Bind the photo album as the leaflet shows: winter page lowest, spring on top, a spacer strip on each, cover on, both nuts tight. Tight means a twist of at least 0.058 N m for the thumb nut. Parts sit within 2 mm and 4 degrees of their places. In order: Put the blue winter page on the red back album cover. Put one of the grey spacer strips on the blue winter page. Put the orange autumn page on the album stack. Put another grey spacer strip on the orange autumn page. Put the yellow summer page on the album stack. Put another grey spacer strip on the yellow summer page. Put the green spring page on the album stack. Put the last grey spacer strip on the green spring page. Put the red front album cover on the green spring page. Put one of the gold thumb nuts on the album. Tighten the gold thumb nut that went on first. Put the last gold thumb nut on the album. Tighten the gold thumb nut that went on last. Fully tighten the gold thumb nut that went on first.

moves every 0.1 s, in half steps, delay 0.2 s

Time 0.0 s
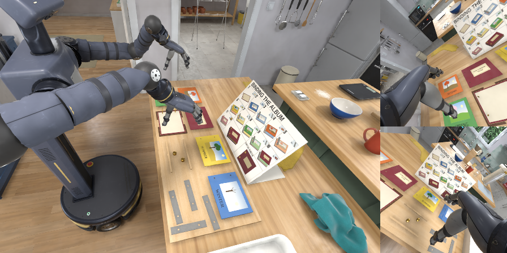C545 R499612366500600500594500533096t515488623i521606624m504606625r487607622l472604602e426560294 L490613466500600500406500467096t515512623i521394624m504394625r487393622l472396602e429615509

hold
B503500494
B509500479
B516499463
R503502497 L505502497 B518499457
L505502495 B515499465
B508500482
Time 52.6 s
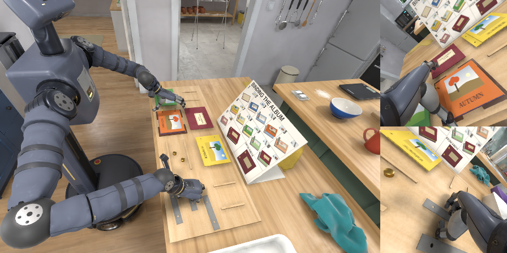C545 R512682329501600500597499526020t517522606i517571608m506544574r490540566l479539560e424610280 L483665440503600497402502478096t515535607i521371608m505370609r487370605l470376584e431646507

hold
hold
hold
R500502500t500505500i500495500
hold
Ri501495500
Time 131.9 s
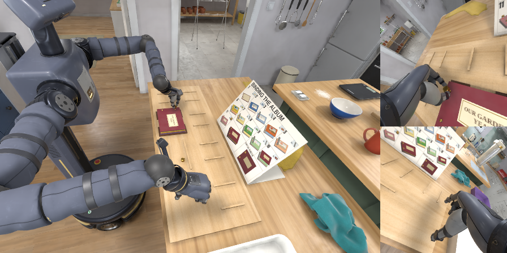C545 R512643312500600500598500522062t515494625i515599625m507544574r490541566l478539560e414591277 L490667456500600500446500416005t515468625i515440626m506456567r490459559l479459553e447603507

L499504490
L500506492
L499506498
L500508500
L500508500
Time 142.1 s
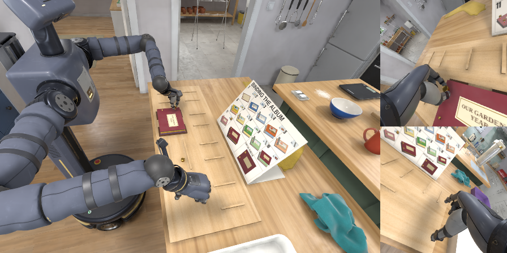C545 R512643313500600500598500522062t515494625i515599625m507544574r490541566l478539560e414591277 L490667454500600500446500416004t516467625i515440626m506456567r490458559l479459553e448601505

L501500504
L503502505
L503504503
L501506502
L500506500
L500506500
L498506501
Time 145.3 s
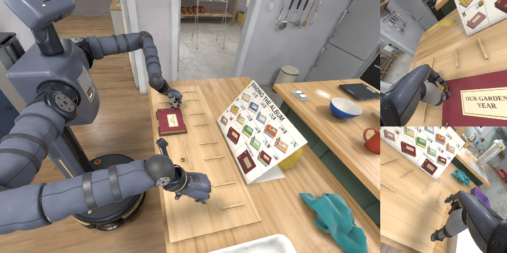C545 R512643312500600500598500522062t515494625i515599625m507544574r490541566l478539560e414591277 L491670454500600500415500447004t515467624i515440626m506456567r490458559l479459553e443601513

L496500501500566500500e462486543
Re500492500 L496500501498542501500
L498498501498516501500
hold
hold
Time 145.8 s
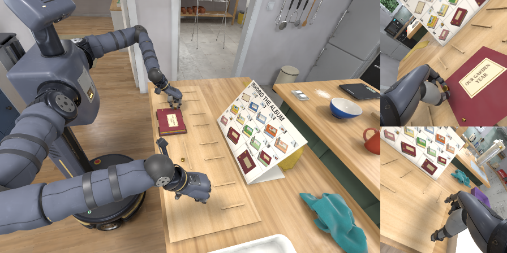C545 R512642313500600500598500522062t515494625i515599625m507544574r490541566l478539560e414591277 L490670454500600501400500496004t515467624i515440626m506456567r490458559l479459553e434596524

Lt500495499i501506498
L499496502t500498500i500502500
Lt500501500i500499500
L501498502t500502500i500498500
L501498502t500503499i500497499
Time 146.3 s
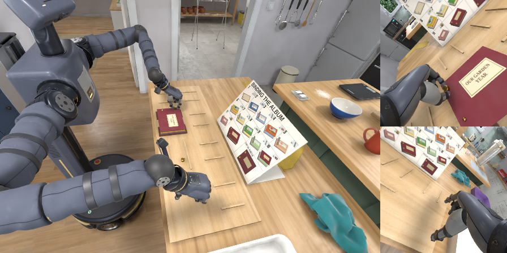C545 R512643312500600500598500522062t515494625i515599625m507544574r490541566l478539560e414591277 L490670455500600500400500496005t515468625i515439627m506456567r490458559l479459553e434596524

Lt500504500i499496500
Lt500508500i499492500m500500502r500501503l500500502
Lt500505500m500500505r500502503l500500503
Li500496499m500500505r500502504
Lm500500505r500501503l501502503
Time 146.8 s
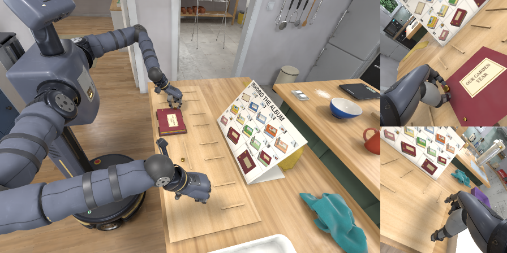C545 R512643313500600500598500522062t515494625i515599625m507544574r490541566l478539560e414591277 L490670455500600500400500496015t515474625i515433626m506456568r490459560l478459554e434596525

R497500511500498500500t500506500i500493500 L499500504m500500502l501502503
R490504540500492500500t500510499i500487495 L499500513m500500502r500500502
R484510573500484500500t500511496i500488493 L493500519i500501500r500500502l500500502
R482514602500476500500t500510490i501488484 L479500516
R478516620500470500500t500511484i500496492 L474500505r500499501
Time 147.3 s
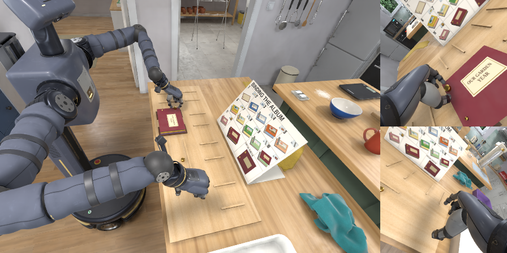C545 R511643318500600500597500526049t515502624i515588623m507544574r490541566l478539560e415592277 L490670456500600500400500496017t515475624i515430625m506457573r490461564l479461558e433596525

R475520629500466500500i500496492 L484500488r500499501
R473522631500460500500t500504493i500499498 L495500472
R471522632500458500500t499501502i500495497m500500499r500500499l500500499 L498502463
R471520632502456499500t500499500i500499498m499500500r500499500l501500500 L511502464
R471520630502454499500t500500499i500500499 L538500479i502508499
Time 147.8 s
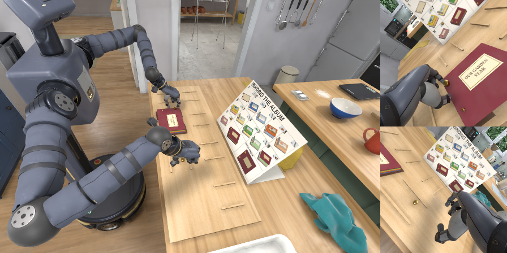C545 R504648351500600499584500554032t516514609i516580610m507544574r490541566l478539560e426611281 L486670455500600500400500495019t515475624i514425626m506456574r490460566l479461559e432597526

R469520631500454500500m500500501 L554498500
R469520632501456502500e574558575 L536502519i500501500e499496502
R470518634500458500500e574548584 L511502532e484494517
R470516634500460500500 L500500539t498499500e478494525
R473516631500464500500 L489500536t495497500
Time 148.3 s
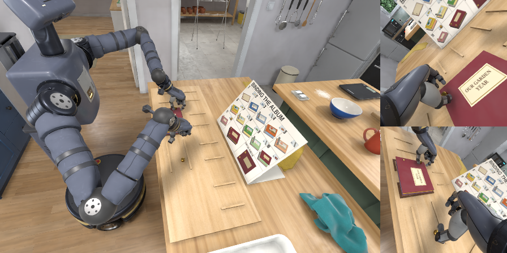C545 R495654389500600500552500585032t515514608i516579609m506544575r490540566l479539560e450634302 L494670454499600500400499496019t520478625i515431625m506456574r490460566l479461559e435597523

R477518624502468499500 L462500521t494494499
R480526605502474499500 L446500500
R482538573502484499500 L463498479t500499500
R489548542500492500500 L487498468
R494550516 L498500463
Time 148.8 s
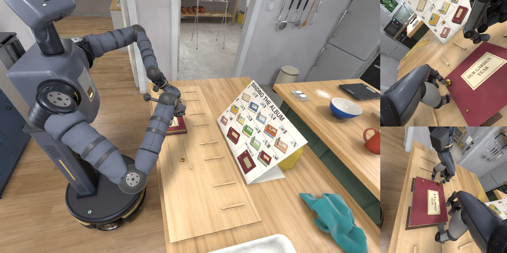C545 R489661419500600499528500596032t515514608i516579609m506544575r490540566l479539560e462643325 L486670457500600500400500495016t513475624i515430625m506456574r490460566l479461559e431597527

R497538503 L511500464t501501500
R497520497502500499500 L538500479i502507499e522496475
L550498501e513494486
L534498520i500501500e498496501
L510500530e486496516
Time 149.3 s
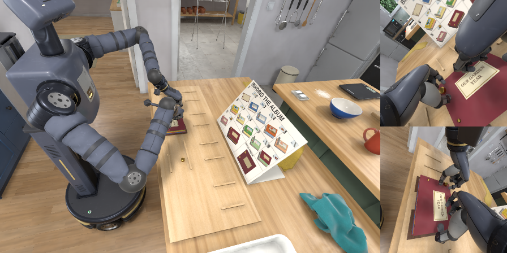C545 R488669421500600500526500596032t515514608i516579609m506544575r490540566l479539560e460646326 L491670451500600501400500496017t515476624i516431625m506456574r490460566l479461559e436598522

L502500537i499499500
L490496532t497496499
L461500517t497494499
L446498498t499497500
L464498481t500499500
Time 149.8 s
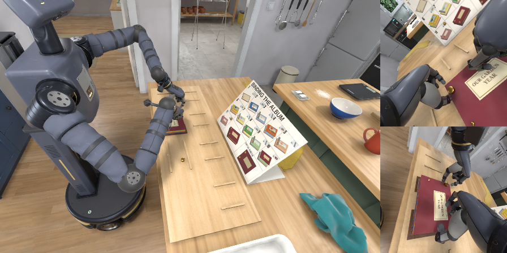C545 R488669421500600500526500596032t515514608i516579609m506544575r490540566l479539560e459646326 L490670459500600500400500496017t515476624i515430625m506456574r490460566l479461559e431597527

L488500470t501501500
L500502463e526500472
L513500463i501505500e527496470
L538498479i502508499e522496475
L552496501i501506499e513496486
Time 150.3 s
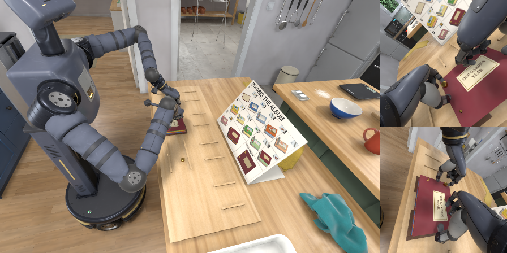C545 R488669421500600500526500596032t515514608i516579609m506544575r490540566l479539560e460647326 L487670452500600500400500495019t515476624i514427626m506456574r490460566l479461559e435598524

L532502520i500501500e497502503
L510500530e484496519
L502498537t498498500
L490498532
L461502517t497494500
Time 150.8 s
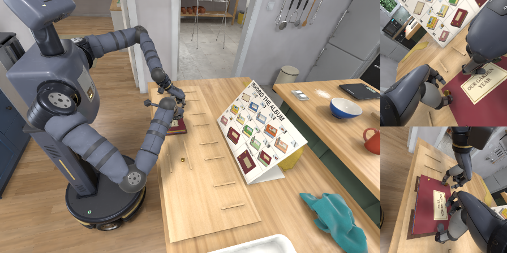C545 R488668421500600500526500596032t515514608i516579609m506544575r490540566l479539560e460645326 L494669456500600500400500496022t517480625i515431625m506456574r490460566l479461559e434597525

L448502497
L466500482t501500500
L490500470t501501500
L501500465
L499500467e520496480
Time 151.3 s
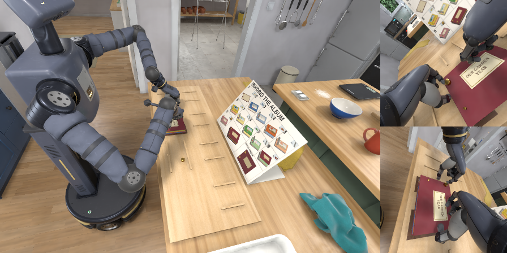C545 R488669421500600500526500596032t515514608i516579609m506544575r490540566l479539560e460646326 L486670456500600501400500495018t515475625i514427626m506456574r490460566l479461559e432598527

L497498480i502507499
Li501507499
Li501507499
hold
Li500506499
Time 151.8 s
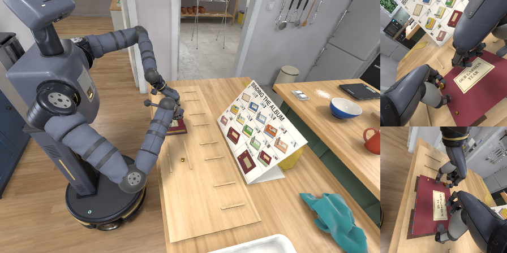C545 R488669421500600500526500596032t515514608i516579609m506544575r490540566l479539560e460646326 L486670451500600500400500496018t515476625i515429626m506456574r490460566l479461559e435597524

L498500501
L511500501
L540498504
L552498509
L532498518i499498500
